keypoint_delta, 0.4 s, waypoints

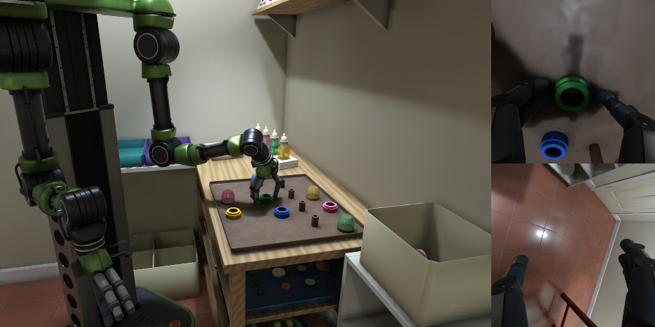R -268 520 553, 46 73 -50, 50 -68 -54, 126, tips 0 -75 146, 12 74 147, -12 74 147. L 80 527 1155, -1 100 0, 83 1 56, 68, tips 0 43 146, 12 -42 147, -12 -42 147. Base. Camera 1350, 0 32 95, 100 0 0

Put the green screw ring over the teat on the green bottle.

R500500500500500500500500500i500500500m500500500 L500501500492499493509499505t500495500i500505500m500505500 B500500500
